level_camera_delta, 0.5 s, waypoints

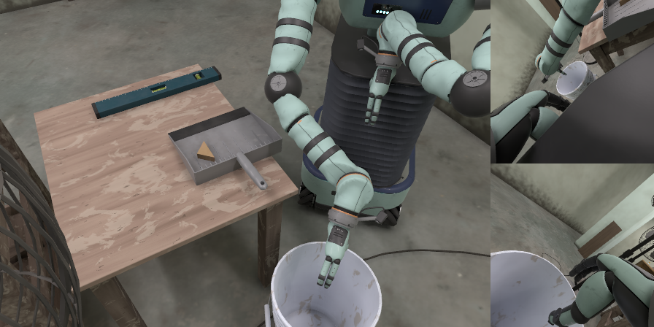R 171 796 391, -12 97 -23, -45 -26 -86, 59, tips 13 3 105, 18 75 105, 4 76 105. L 322 649 788, 3 100 8, 30 -9 95, 81, tips 13 10 103, 18 -89 104, 3 -90 105. Camera 1262, -2 74 68, 100 3 0

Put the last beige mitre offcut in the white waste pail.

R494460511502501499487t500507500i500493500m500493500
